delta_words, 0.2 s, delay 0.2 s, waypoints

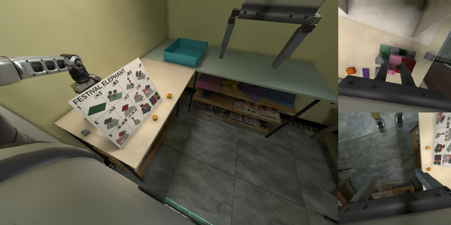R 193 124 279, 0 100 0, -91 0 42, 110. L -415 438 471, 0 100 0, -40 0 -92, 30. Base. Head 25 50. Camera 1342, 0 77 64, 100 0 0

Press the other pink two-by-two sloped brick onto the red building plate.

R up 1 away 1 L left 1 down 3 away 1 ccw 1 close 30 B500500500
